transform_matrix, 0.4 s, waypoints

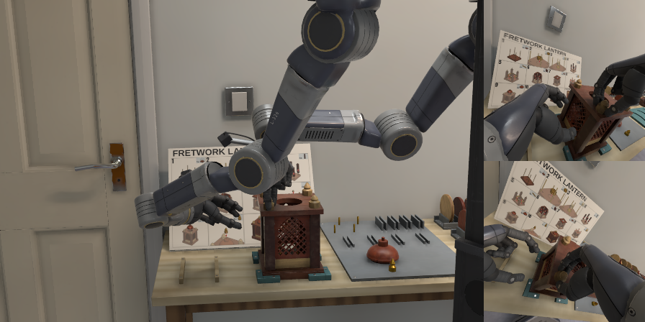R 445 106 185, 1 0 -100, 73 -68 1, 17, tips 14 30 124, 24 62 125, 6 62 125, -10 42 56, -22 42 51. L 501 166 144, -35 -80 -49, -84 51 -22, 51, tips 15 -14 125, 24 -80 126, 6 -80 126, -10 -40 66, -21 -39 59. Base. Camera -661 887 581, 82 -53 -21, -54 -84 -3
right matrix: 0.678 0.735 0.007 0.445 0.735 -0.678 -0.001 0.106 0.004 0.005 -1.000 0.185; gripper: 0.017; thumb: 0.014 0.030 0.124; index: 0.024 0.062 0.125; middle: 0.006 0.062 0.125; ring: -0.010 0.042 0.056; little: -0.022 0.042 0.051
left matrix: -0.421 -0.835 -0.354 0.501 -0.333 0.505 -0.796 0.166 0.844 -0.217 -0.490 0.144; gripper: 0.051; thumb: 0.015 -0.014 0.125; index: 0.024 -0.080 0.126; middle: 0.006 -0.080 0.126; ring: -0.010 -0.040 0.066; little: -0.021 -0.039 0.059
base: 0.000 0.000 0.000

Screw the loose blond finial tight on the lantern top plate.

right matrix: 0.861 0.509 0.001 0.445 0.509 -0.861 0.002 0.106 0.002 -0.001 -1.000 0.185; gripper: 0.002; thumb: 0.018 0.053 0.116; index: 0.021 0.049 0.120; middle: 0.006 0.051 0.121; little: -0.021 0.041 0.052
left matrix: -0.420 -0.835 -0.354 0.502 -0.333 0.505 -0.796 0.166 0.844 -0.217 -0.491 0.144
